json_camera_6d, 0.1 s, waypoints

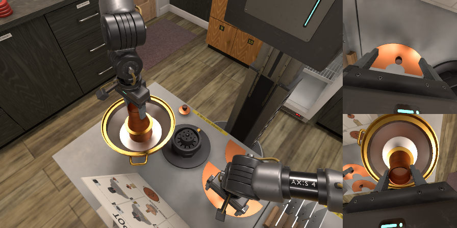R -117 -14 693, -1 59 81, -75 -54 38, 54. L 173 290 709, 0 59 81, -73 -56 40, 110. Base. Camera 809, 1 -59 -81
{"right": {"position": [-0.117, -0.014, 0.693], "rotation": [-0.663, 0.604, -0.442, -0.749, -0.540, 0.385], "gripper": 0.054}, "left": {"position": [0.173, 0.290, 0.709], "rotation": [-0.684, 0.590, -0.430, -0.729, -0.556, 0.399], "gripper": 0.110}, "base": [0.000, 0.000, 0.000]}

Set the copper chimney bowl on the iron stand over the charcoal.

{"right": {"position": [-0.070, -0.022, 0.682], "rotation": [-0.461, 0.716, -0.524, -0.887, -0.377, 0.266], "gripper": 0.039}, "left": {"position": [0.175, 0.289, 0.709], "rotation": [-0.684, 0.589, -0.431, -0.729, -0.556, 0.398], "gripper": 0.110}, "base": [0.000, 0.000, 0.001]}
